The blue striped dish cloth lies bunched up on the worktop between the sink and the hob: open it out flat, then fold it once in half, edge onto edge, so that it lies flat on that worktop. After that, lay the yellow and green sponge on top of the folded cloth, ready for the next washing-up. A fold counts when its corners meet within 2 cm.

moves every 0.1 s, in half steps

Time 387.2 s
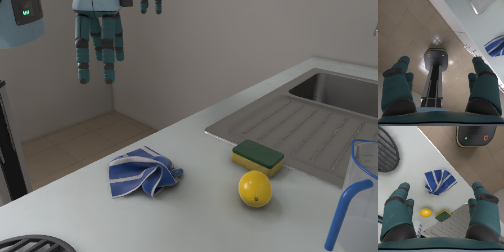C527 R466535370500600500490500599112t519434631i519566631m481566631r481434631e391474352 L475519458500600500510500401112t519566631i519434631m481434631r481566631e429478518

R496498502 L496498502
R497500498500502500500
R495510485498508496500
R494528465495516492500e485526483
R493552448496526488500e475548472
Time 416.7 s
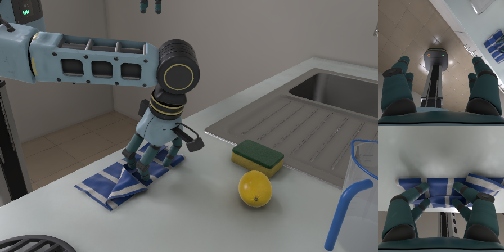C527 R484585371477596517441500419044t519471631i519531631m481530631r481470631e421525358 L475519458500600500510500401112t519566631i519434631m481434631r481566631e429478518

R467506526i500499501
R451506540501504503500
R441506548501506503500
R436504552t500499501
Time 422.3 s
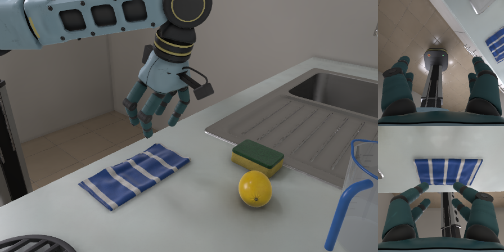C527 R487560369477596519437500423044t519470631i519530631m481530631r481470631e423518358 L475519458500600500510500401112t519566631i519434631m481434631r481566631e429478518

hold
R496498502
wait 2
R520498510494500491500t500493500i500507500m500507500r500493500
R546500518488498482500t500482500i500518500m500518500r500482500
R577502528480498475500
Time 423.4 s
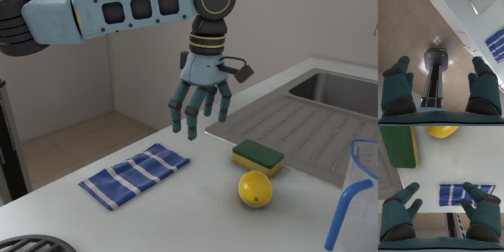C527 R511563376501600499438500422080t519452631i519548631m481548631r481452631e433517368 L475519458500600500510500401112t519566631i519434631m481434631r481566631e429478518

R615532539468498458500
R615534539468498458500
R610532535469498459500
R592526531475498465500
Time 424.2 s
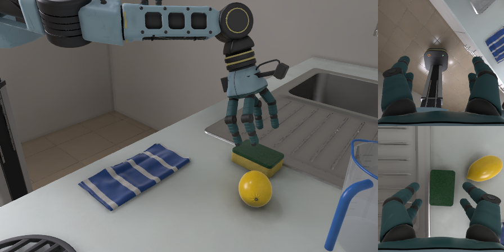C527 R539571383531592475439500421080t519452631i519548631m481548631r481452631e445518389 L475519458500600500510500401112t519566631i519434631m481434631r481566631e429478518

hold
hold
R494498501500500500500
R496508500500504500500
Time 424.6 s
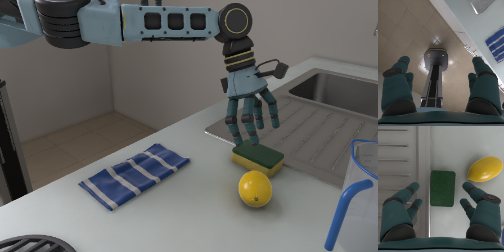C527 R539571383532591475438500421080t519452631i519548631m481548631r481452631e444519389 L475519458500600500510500401112t519566631i519434631m481434631r481566631e429478518

R497526498500510500500
R497542498500512500500
R496550500
R496550500
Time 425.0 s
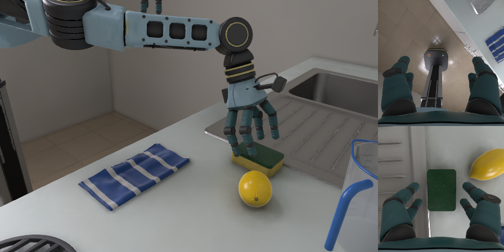C527 R539578382530592474434500425080t519452631i519548631m481548631r481452631e445520393 L475519458500600500510500401112t519566631i519434631m481434631r481566631e429478518

R494546501
R494534501
hold
R493506503
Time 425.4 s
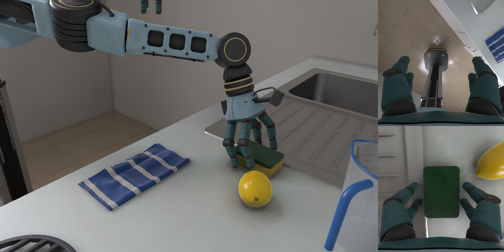C527 R539584382530591473434500425080t519452631i519548631m481548631r481452631e446522397 L475519458500600500510500401112t519566631i519434631m481434631r481566631e429478518

hold
hold
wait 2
Rt500505500i500495500m500493500r500506500
Rt500511500i500489500m500487500r500512500
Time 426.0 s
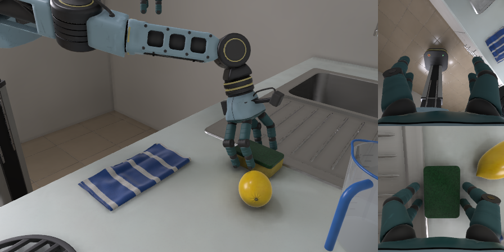C527 R539584382531591473434500425079t519453631i519548631m481547631r481453631e446522398 L475519458500600500510500401112t519566631i519434631m481434631r481566631e429478518

Rt500512500i500489500r500512500
Rt500505500i500491500m500495500r500501500
Rt500504500m500496500r500499500
Rt500502500i500497500r500504500
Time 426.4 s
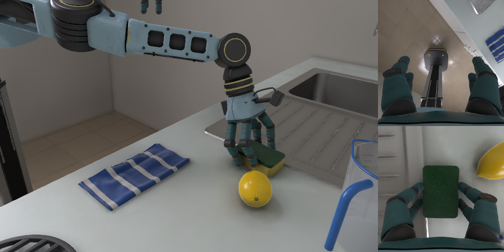C527 R539584382531591473434500425059t519463631i519537631m481538631r481454631e446522398 L475519458500600500510500401112t519566631i519434631m481434631r481566631e429478518

Rt500505499i500494499m500492499r500509500
Rt500505499i500494499r500510500
Ri500494499m500493499r500511500
Rt500505500i500494500m500493500r500511500
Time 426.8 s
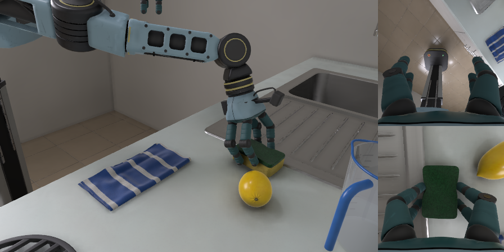C527 R540584383531591474434500425053t519465631i519534631m481534630r481455631e446522398 L475519458500600500510500401112t519566631i519434631m481434631r481566631e429478518

Rr500511500
Rt500505500i500495500m500494500r500512500
hold
Rm500496500r500511500
Rt500502500i500498500m500497500r500510500
R491484499i500499500m500499500r500508500
R491460499t500501500
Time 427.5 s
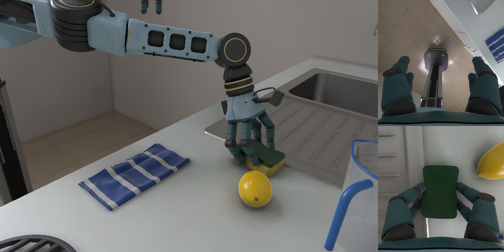C527 R539584382531591473434500425050t519467631i519533631m481532631r481458631e446522397 L475519458500600500510500401112t519566631i519434631m481434631r481566631e429478518

R484438499500494500500i500499500r500505500
R469428497500482500500
R450434492500468500500i500499500m500498500
R438450486500460500500
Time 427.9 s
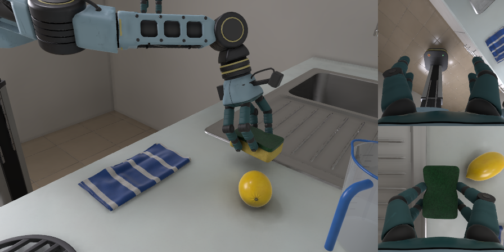C527 R536573382533591476441500420052t519467631i519534631m481533631r481460631e441521383 L475519458500600500510500401112t519566631i519434631m481434631r481566631e429478518

R430466483502454501500
R430472483502452501500r500502500
R430478486502452501500
R432480487502452501500
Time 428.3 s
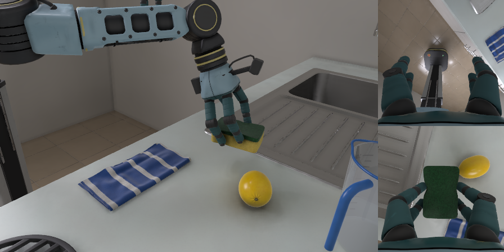C527 R525568379539591485464500407052t519467631i519535631m481534631r481460631e430521365 L475519458500600500510500401112t519566631i519434631m481434631r481566631e429478518

R433484486501452503500m500498500
R432488484501452503500
R432492484502452501500
R432496484502450501500
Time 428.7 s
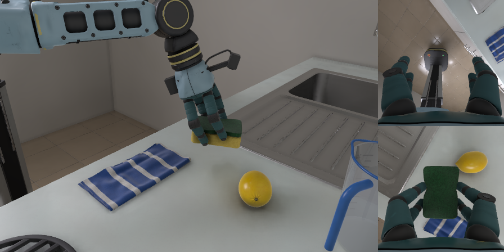C527 R515567376541591495488499401052t519467631i519535631m481534631r481460631e418519354 L475519458500600500510500401112t519566631i519434631m481434631r481566631e429478518

R434500484502450501500
R434506484502450501500
R434510484502452501500
R434510484500452500500
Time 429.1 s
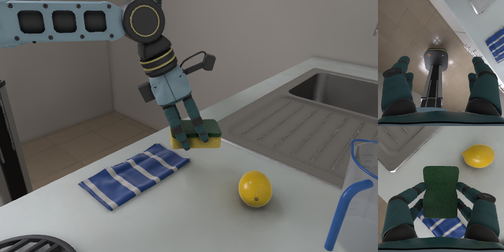C527 R503568373540591508520500402052t519467631i519535631m481534632r481460631e407515348 L475519458500600500510500401112t519566631i519434631m481434631r481566631e429478518

R434512484500452500500
R434512484500452500500
R433512486502452501500
R433510486502452501500
